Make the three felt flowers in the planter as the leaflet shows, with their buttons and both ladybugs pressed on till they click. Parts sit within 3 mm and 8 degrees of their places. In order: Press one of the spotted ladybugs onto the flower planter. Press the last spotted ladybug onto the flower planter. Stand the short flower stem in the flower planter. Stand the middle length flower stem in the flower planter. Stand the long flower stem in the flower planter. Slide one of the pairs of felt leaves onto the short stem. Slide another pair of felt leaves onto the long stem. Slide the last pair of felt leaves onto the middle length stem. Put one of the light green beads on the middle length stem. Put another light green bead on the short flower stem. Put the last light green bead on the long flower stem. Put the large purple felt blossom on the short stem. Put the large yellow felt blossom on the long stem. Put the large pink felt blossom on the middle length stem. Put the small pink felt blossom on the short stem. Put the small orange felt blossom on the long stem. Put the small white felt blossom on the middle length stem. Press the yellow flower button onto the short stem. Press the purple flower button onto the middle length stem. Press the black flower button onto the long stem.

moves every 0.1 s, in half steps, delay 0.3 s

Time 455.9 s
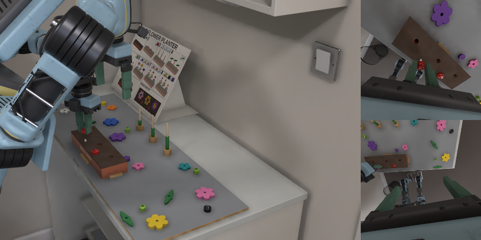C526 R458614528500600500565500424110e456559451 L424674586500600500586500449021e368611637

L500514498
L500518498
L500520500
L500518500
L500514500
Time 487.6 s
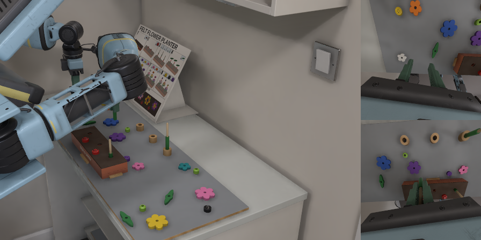C526 R444663601501600500565500424011e465604528 L406665648500600500535500406040e329614650

R468530496
R488532498
R498526500
R500520500
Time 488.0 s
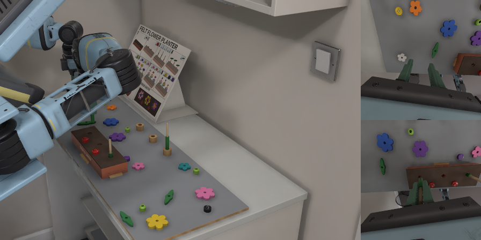C526 R427665599501600500565500424011e462603531 L406665648500600500535500406040e329614650

R500514500
R500510500
R500506500
hold
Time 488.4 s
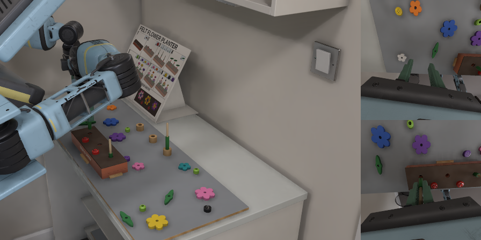C526 R426671599500600500565500424011e462606532 L406665648500600500535500406040e329614650

hold
hold
R498502498
R498504498
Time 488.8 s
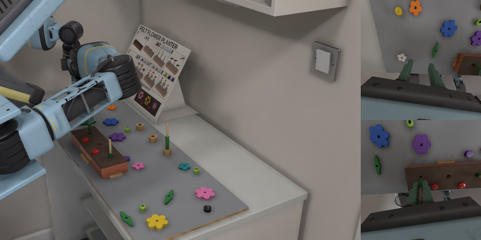C526 R425672599500600500565500424011e462606532 L406665648500600500535500406040e329614650

R498508498
R500508500
R500508500
R500506500
R500506500
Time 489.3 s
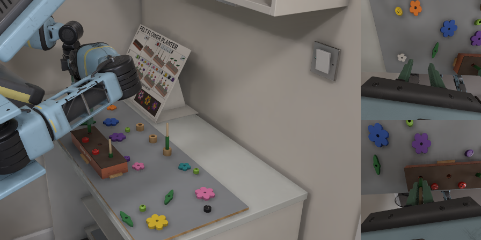C526 R425673599500600500565500424011e462607532 L406665648500600500535500406040e329614650

R502504500
R502504500
R500506500
R500508500
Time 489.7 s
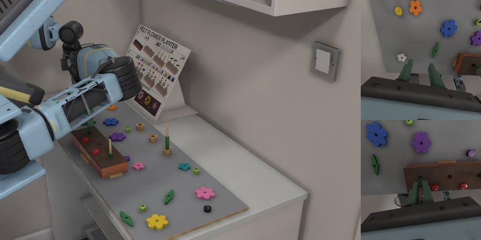C526 R425674599500600500565500424011e462608532 L406665648500600500535500406040e329614650

R500506500
R500504500
hold
hold
